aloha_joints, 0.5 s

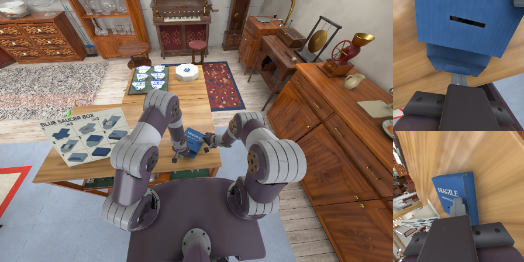R joints 2 17 85 65 114 41 -76, 442 -66 47, 44 58 -69, -40 -56 -73, 0. L joints -24 45 21 111 -9 2 1, 354 58 27, 2 0 -100, -54 -84 -1, 0. Torso joints 771. Base. Camera 10 -3 815, 55 -4 -83, -8 -100 0
[-0.425, 0.784, 0.371, 1.940, -0.162, 0.029, 0.020, 0.00, 0.028, 0.304, 1.483, 1.143, 1.993, 0.709, -1.318, 0.00, 0.771, 0.000, 0.000, 0.000]

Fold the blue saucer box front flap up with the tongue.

[-0.400, 0.856, 0.333, 1.905, -0.130, 0.047, -0.045, 0.00, 0.017, 0.319, 1.480, 1.137, 1.993, 0.700, -1.309, 0.00, 0.769, 0.000, 0.000, 0.000]
